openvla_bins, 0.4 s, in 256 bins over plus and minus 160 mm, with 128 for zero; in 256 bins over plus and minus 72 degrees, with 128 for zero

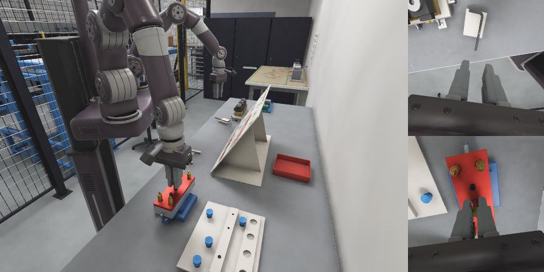R -85 136 610, 0 89 46, -92 -18 34, 11. L 78 -231 1174, 0 88 47, -68 34 -65, 24. Base. Camera 1353, 0 -89 -47

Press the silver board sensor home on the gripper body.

128 128 128 128 128 128 63 128 128 128 128 128 128 64 128 128 128
